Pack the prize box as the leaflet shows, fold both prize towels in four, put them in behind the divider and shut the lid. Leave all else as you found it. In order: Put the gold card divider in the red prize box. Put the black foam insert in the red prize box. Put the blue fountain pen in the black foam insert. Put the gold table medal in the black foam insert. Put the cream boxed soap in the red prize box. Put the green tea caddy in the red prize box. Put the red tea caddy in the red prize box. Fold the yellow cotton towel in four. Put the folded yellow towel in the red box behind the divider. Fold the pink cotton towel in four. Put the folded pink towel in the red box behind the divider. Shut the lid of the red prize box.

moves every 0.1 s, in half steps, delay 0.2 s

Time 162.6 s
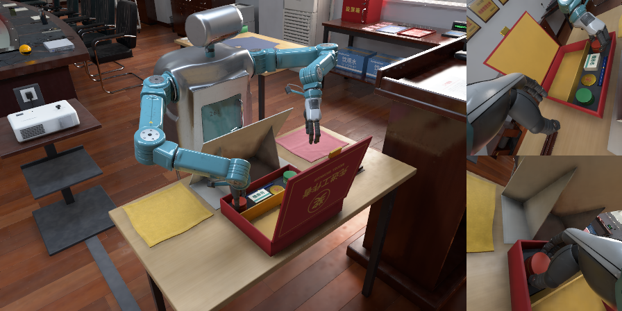C532 R495698492499600499515501599045t516512625i521572625m504572625e429633482 L563662539501600500495500600057t515489624i521418625m504417625e594615629

Rt500499500i500501500m500501500 L549504475500476502500
R502498500t500499500i500501500m500501500 L560504471500470500500
R504480499500502500500t500498500i500502500m500502500 L566504468500468500500
R510462500500508500500t500498500i500502500m500503500 L566504468500466500500
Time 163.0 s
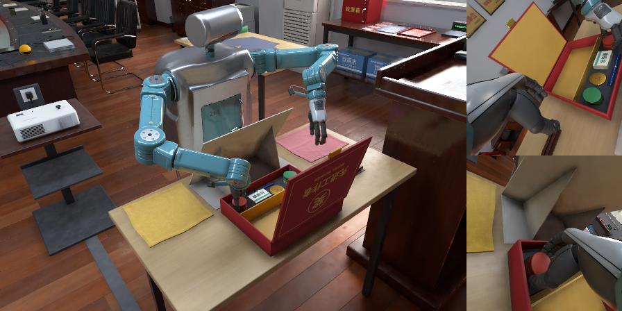C532 R495698492499600499515501599048t516510625i521573625m504573625e429633482 L571663535500600500482500598057t515489624i521418625m504417625e594616626

R523460504500520500500t500495500i500507500m500507500 L565504466500466500500
R536468506500532500500t500498500i500508500m500508500 L566506468500466498500e497498470
R542474507500536500500t500501500 L564506469500468498500e495496470
R544476507500538498500t500504500 L558504472500470498500e495498470
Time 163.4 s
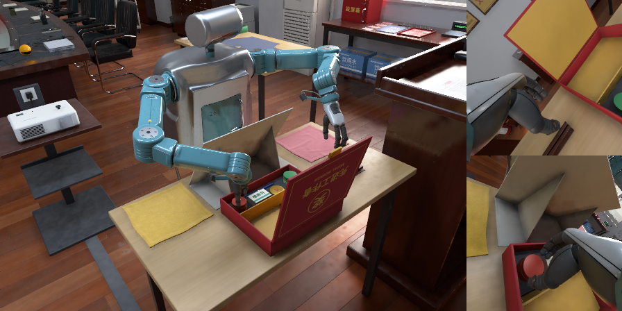C532 R498691492498600499524501597057t515507625i521578625m504579625e429631482 L585663528499600501458499591057t515489624i521418625m504417625e593616620

R544476507500538498500 L545504478500476498500e496500474
R544480507502538500500 L532504484500482498500e497502480
R544480507502536500500 L516500489e498502490
R538480508500532498500 L506500497e500500498
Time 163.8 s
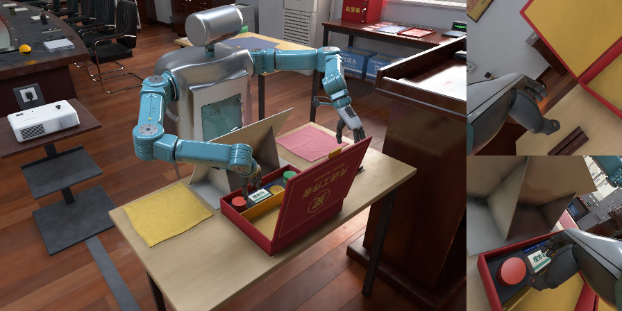C532 R507686493498600499550501587058t516510625i521583625m504583625e430628482 L596665523500600501441499581057t515489624i521418625m504417625e592616615

R529484505500526498500
R523488502500520498500
R513496502
hold
